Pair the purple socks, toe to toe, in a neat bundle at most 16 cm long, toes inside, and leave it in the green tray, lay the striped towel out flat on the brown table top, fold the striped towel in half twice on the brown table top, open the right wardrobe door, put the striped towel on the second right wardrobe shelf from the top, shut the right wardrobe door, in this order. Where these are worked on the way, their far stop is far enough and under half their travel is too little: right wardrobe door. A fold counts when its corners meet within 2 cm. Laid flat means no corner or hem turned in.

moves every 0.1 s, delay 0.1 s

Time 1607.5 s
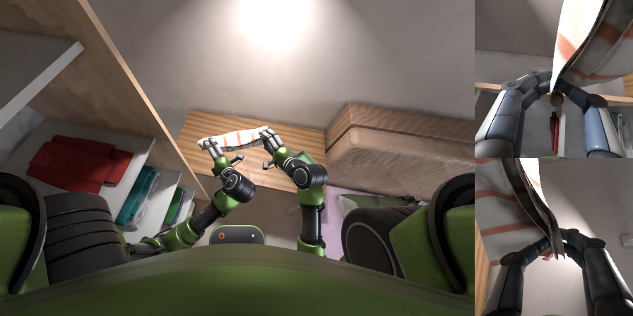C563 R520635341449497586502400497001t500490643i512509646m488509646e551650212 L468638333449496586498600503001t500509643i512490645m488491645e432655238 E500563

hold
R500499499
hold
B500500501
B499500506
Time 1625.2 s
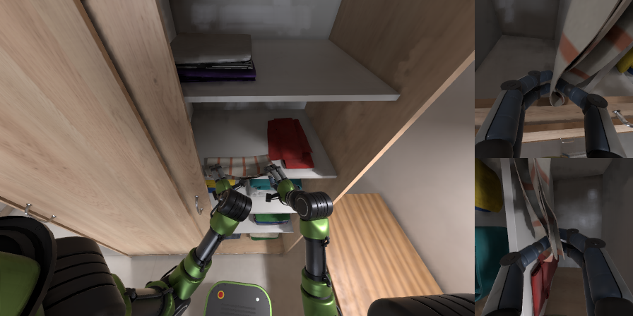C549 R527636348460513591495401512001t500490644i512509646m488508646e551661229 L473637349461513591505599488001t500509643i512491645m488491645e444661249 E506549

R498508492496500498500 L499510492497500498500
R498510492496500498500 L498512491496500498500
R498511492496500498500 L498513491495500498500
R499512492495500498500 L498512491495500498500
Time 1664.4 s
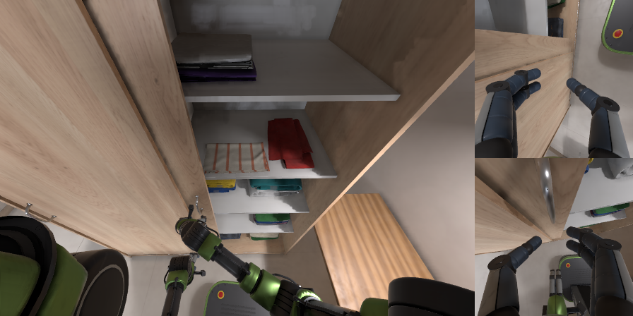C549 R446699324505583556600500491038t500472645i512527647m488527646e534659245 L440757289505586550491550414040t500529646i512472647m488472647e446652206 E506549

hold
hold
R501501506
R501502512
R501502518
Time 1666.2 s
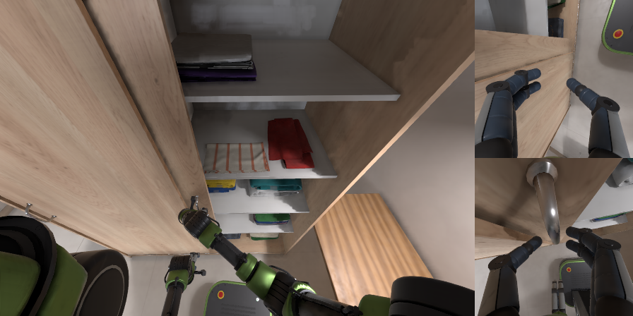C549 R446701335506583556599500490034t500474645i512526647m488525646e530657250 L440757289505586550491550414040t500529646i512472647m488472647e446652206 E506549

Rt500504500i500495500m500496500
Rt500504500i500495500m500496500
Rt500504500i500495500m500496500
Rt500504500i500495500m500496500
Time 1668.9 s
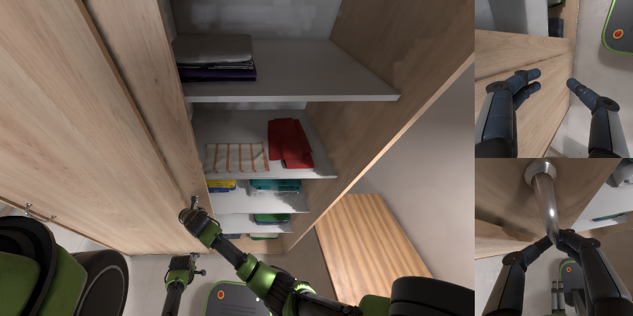C549 R447701335506583556599500490000t500491644i512504646m488510646e530657250 L440757289505587550491550414040t500529646i512472647m488472647e446652206 E506549

R521499499t500522488i500484491m500482492
R527499499
R533499499
R538499499
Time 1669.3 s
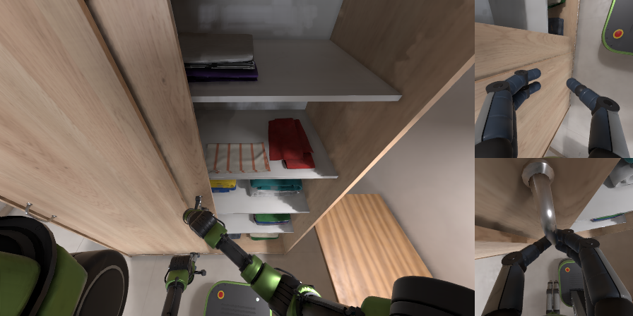C549 R452701335505583556600500490000t500490645i512502645m488508646e534658248 L441757289506587550491550414040t500529646i512472647m488472647e446652205 E506549

R542499499
R545499499
R546499499
R547499499
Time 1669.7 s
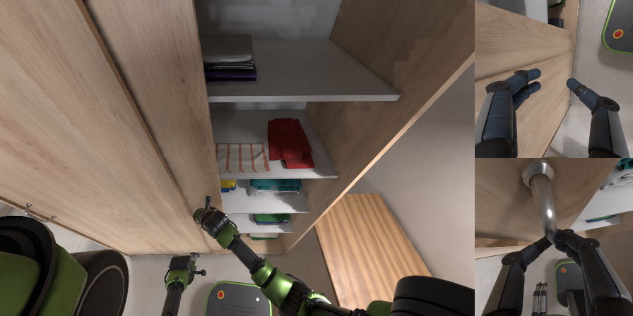C549 R464701335505583556600500490000t500490645i512502646m488509646e541660244 L440757289505587550491550414040t500529646i512472647m488472647e446652205 E506549

R548499499
R548499499
R549499499
R549499499
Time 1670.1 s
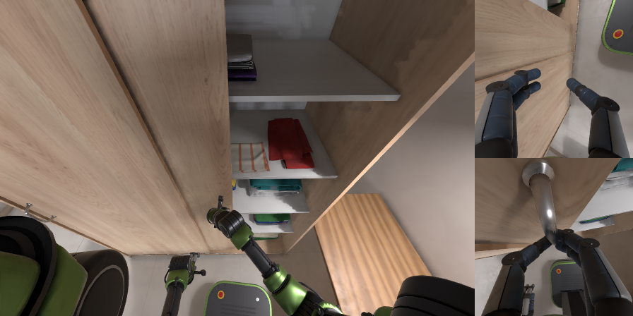C549 R477701335505583556600500490000t500490645i512502646m488509646e548661238 L440757289506587550491550414040t500529646i512472647m488472647e446652206 E506549

R549499499
R548499499
R548499499
R548499499
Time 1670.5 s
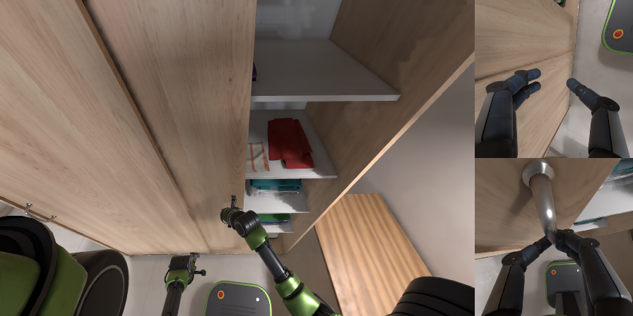C549 R491701335505583556600500490000t500490645i512502645m488509646e553661231 L440757289505587550491550414040t500529646i512472647m488472647e446652206 E506549

R548499499
R548499499
R548499499
R547499499
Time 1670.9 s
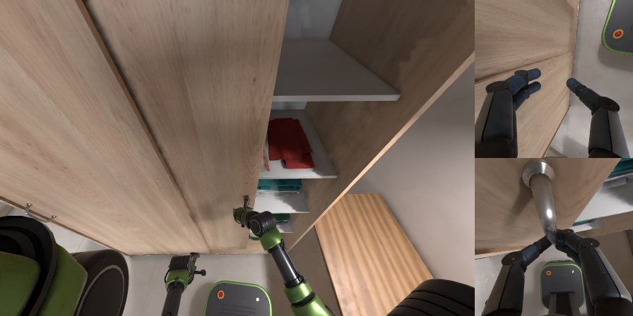C549 R505701336505583556600500490000t500491645i512502645m488509646e556660225 L440757289505586550491550414040t500529646i512472647m488472647e446652206 E506549

R547499499
R547499499
R547499499
R548499499
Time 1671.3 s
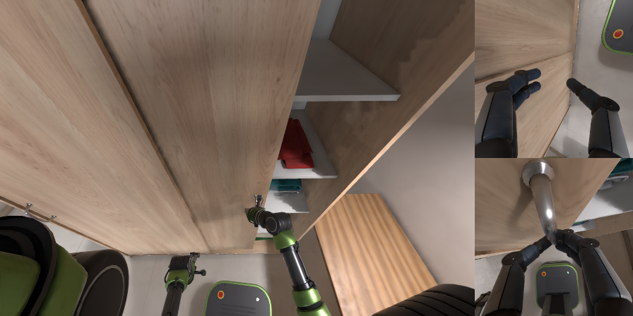C549 R519701336505583556600500490000t500490645i512502645m488509646e555660220 L440757289505587550491550414040t500529646i512472647m488472647e446652206 E506549

R548499499
R548499499
R548499500
R547499500
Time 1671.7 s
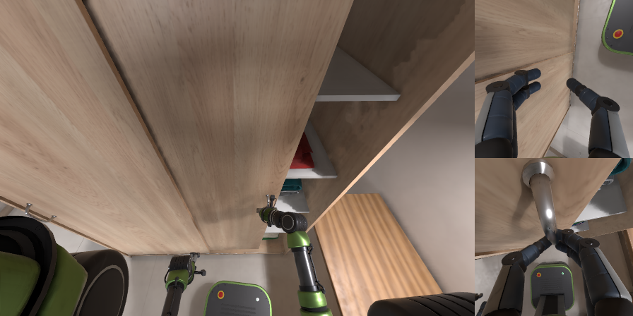C549 R533701336505583556600500490000t500491645i512502645m488509646e553659217 L440757289505586550491550414040t500529646i512472647m488472647e446652206 E506549

R547499500
R547499500
R547499500
R547499500
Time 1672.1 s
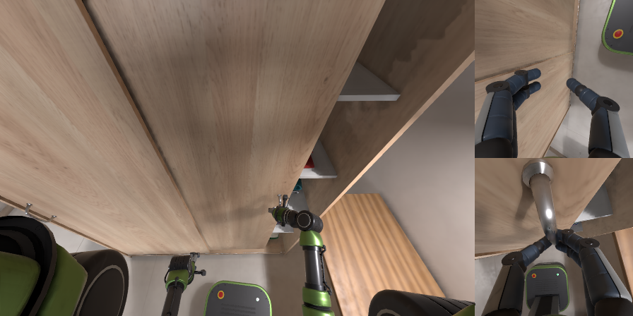C549 R547701336505583556600500490000t500491645i512502645m488509646e549659218 L440757289505586550491550414040t500529646i512472647m488472647e446652206 E506549

R547499500
R547499500
R546499500
R544499500
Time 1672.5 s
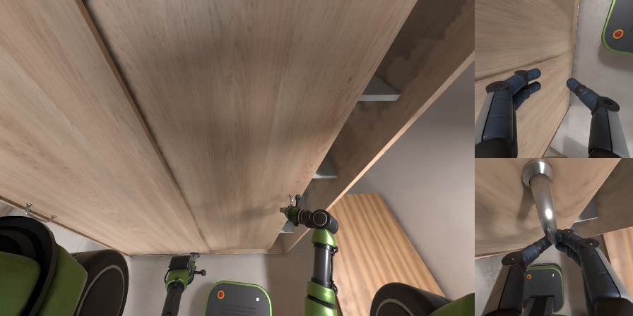C549 R562701337505583556600500490000t500491645i512502645m488509646e547660222 L440757289505586550491550414040t500529646i512472647m488472647e446652206 E506549

R541500499
R537500499
R533500499 L500500499
R529500499
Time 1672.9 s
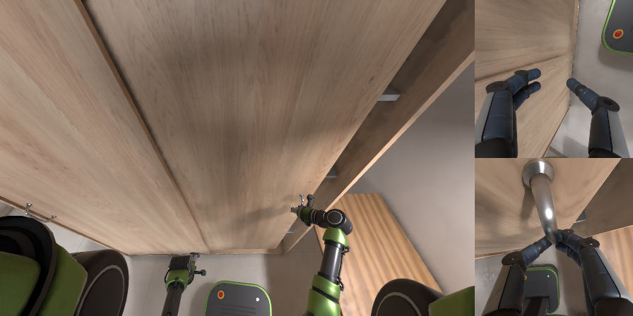C549 R574701337505583556600500490000t500491645i512502645m488509646e547661227 L440757289505586550491550414040t500529646i512472647m488472647e445652206 E506549

R524499499
R520499499
R516499499
R512499499
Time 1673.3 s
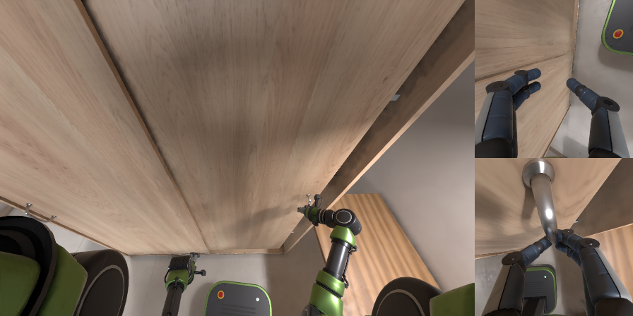C549 R581701337506583556600500490000t500491645i512502645m488509646e549661231 L440757289505587550491550414040t500529646i512472647m488472647e445652206 E506549

R509499499
hold
hold
hold
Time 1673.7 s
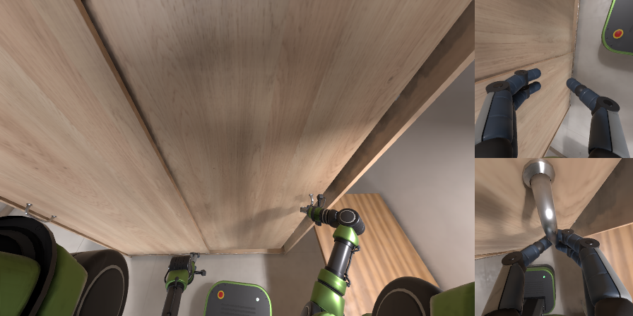C549 R584701337506583556599500490000t500491645i512502645m488509646e550661233 L440757289505587550491550414040t500529646i512472647m488472647e445652206 E506549

hold
R502500499
R504500499
R506500499
R508500499
R509500499
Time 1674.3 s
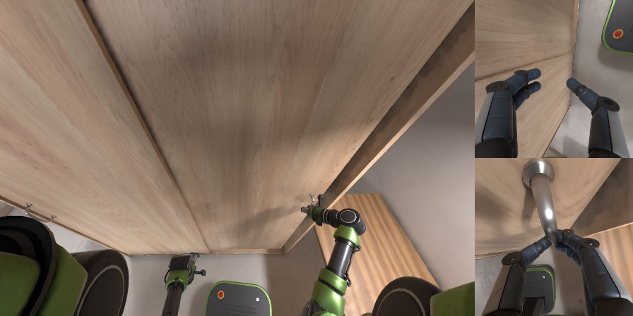C549 R585701337506583556599500490000t500491645i512502645m488509646e551661233 L440757289505586550491550414040t500529646i512472647m488472647e446652206 E506549

R510500499
R510500499
R510499498
R510499498
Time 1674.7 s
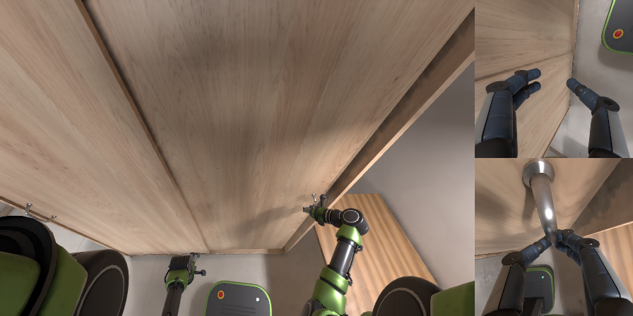C549 R588701337506583556600500490000t500491645i512502645m488509646e551661234 L440757289505586550491550414040t500529646i512472647m488472647e445652206 E506549

R509499498
R508499498
R506499498
R505499498
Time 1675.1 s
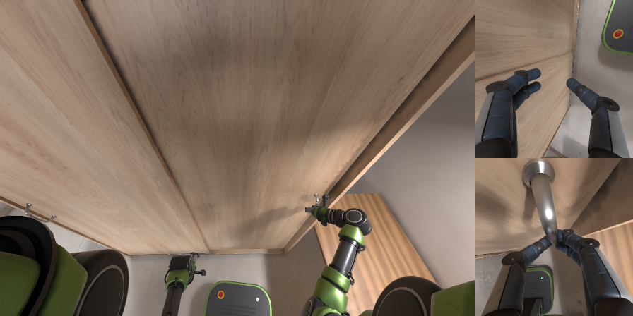C549 R590701337506583556599500490000t500491645i512502645m488509646e552661235 L440757289505587550491550414040t500529646i512472647m488472647e445652206 E506549

R505499498
R506499498
R506499499
R506499499
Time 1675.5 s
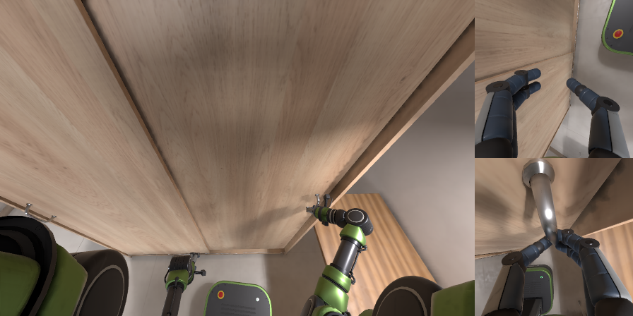C549 R591701337506583556600500490000t500491645i512502645m488509646e553661236 L440757289505587550491550414040t500529646i512472647m488472647e445652206 E506549

R506499498
R506499498
R505499499
R505499499
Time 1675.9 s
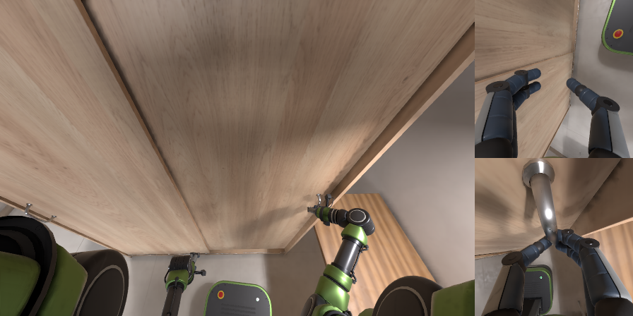C549 R593701337506583556600500490000t500490645i512502645m488509646e553661237 L440757289505587550491550414040t500529646i512472647m488472647e445652206 E506549

hold
R506499498
R507499498
R507499499
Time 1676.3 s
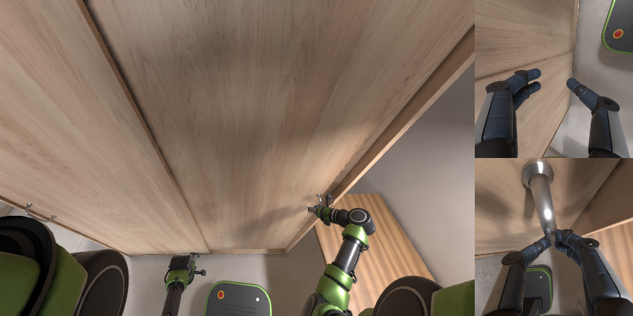C549 R594701337505583556600500490000t500490645i512501645m488508646e554661237 L440758289505587550491550414040t500529646i512472647m488472647e446652206 E506549

R501500499500500500500
Ri500488493m500485493
hold
hold
hold
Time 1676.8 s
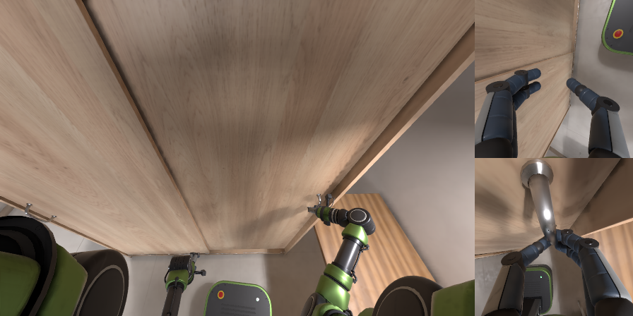C549 R593701337505583555600500490000t500490645i512501645m488508646e554661237 L440757289505586550491550414040t500529646i512472647m488472647e446652206 E506549

hold
R501499498t500516492i500492495m500489495
R501499498501501500500t500504499i500498499m500497499
R500499498t500499500i500501500m500501500
hold
R499500498t500499500i500501500m500502500
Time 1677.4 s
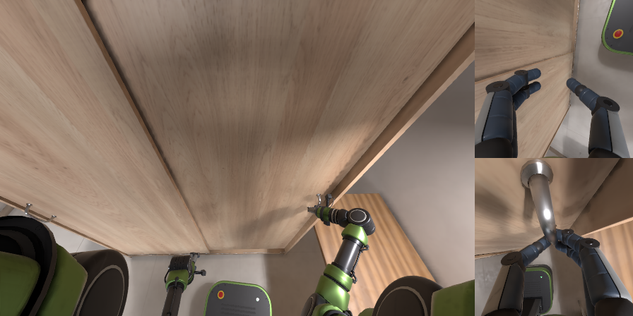C549 R593701337505583556599500490000t500488645i512503646m488509646e553661237 L440757289505587550491550414040t500529646i512472647m488472647e445652206 E506549

Rt500498499i500502499m500503500
Rt500491499i500514499m500510500
Rt500486499i500517499m500513500
Rt500491501i500521500m500509501
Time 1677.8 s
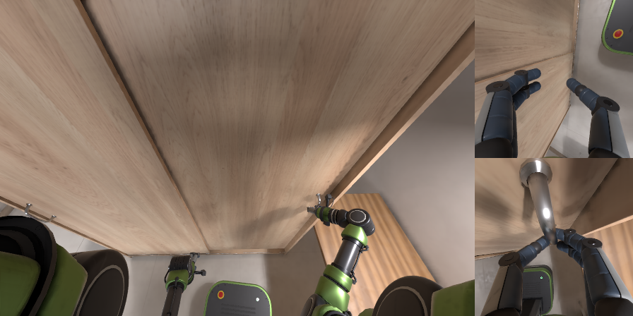C549 R593701337506583556599500490007t500485645i512507645m488512646e553661237 L440757289505587550491550414040t500529646i512472647m488472647e445652206 E506549

Rt500497501i500510501
Ri500503502
Ri500498501
Rt500501500
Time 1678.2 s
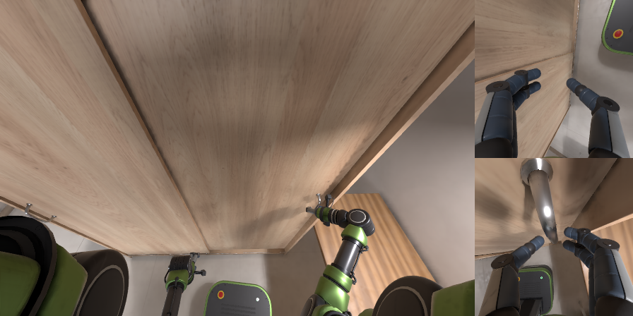C549 R593701337506583556599500490029t500476645i512524646m488522647e553661237 L440757289505586550491550414040t500529646i512472647m488472647e445652206 E506549

Rt500496500i500503500m500504500
hold
R499499500m500504500
hold
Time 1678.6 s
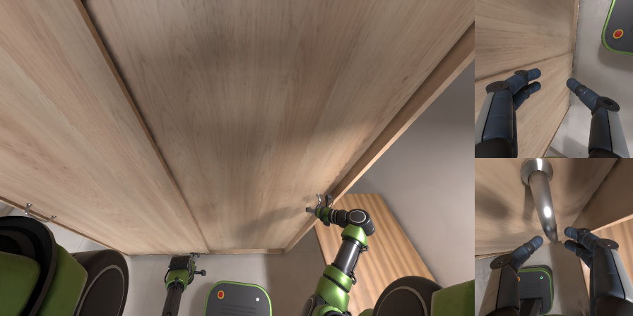C549 R593701337506583556599500490034t500474646i512525647m488524647e553661237 L440757289505586550491550414040t500529646i512472647m488472647e445652206 E506549

hold
R499500499
R499500496
R498499489
R498499481t500499500i500501500m500501500
R498499471
